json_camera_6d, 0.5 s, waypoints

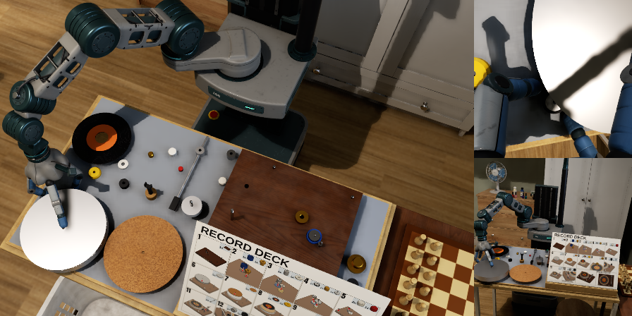R -493 92 1361, 7 63 77, -95 29 -15, 49, tips 0 -34 158, 124 0 138, 0 34 157, -124 0 138. Base. Camera 2053, 1 -45 -89
{"arm": {"position": [-0.493, 0.092, 1.361], "rotation": [0.317, 0.719, -0.618, -0.946, 0.285, -0.154], "gripper": 0.049, "thumb": [0.000, -0.034, 0.158], "index": [0.124, 0.000, 0.138], "middle": [0.000, 0.034, 0.157], "ring": [-0.124, 0.000, 0.138]}, "base": [0.000, 0.000, 0.000]}

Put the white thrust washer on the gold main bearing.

{"arm": {"position": [-0.492, 0.105, 1.354], "rotation": [0.321, 0.718, -0.618, -0.945, 0.289, -0.155], "gripper": 0.049, "thumb": [0.000, -0.035, 0.158], "index": [0.125, 0.000, 0.137], "middle": [0.000, 0.034, 0.158], "ring": [-0.124, 0.000, 0.138]}, "base": [0.000, 0.000, 0.000]}
